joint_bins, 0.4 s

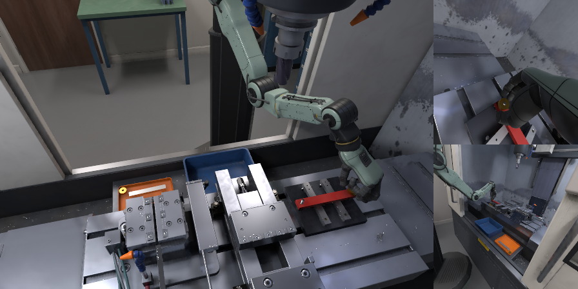R joints -52 44 75 8 -83 -13, 496 615 1020, 0 -1 -100, 40 92 0, 38, tips 19 27 149, 31 85 150, 8 84 150, -13 49 80. Torso joints 669. Base. Camera 1119 414 1730, -64 -26 -73, -39 92 2

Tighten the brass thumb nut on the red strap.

130 128 127 135 128 117 85 128 128 128 128 128 128 128 128 128 128 128 128 128 128 128 128
